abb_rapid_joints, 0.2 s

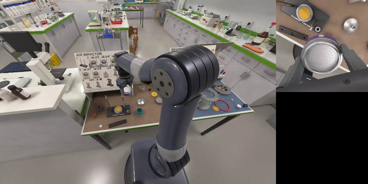R joints -25 21 84 0 75 -26, 442 175 291, 0 -1 -100, 77 -63 0, 71. Torso joints 528. Base. Head -6 49. Camera 18 146 751, 65 -7 -75, -11 -99 0
MoveAbsJ [-24.8,21.3,84.2,-0.4,74.6,-25.7], vmax, fine, tool0;
g_MoveTo 71.1;
Set_torso [528.1];
Set_base [0.0,0.0,0.0];
Set_head [-6.1,49.0];

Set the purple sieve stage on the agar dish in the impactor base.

MoveAbsJ [-30.3,25.2,77.2,-0.1,77.6,-20.3], vmax, fine, tool0;
g_MoveTo 65.1;
Set_base [0.0,0.2,0.0];
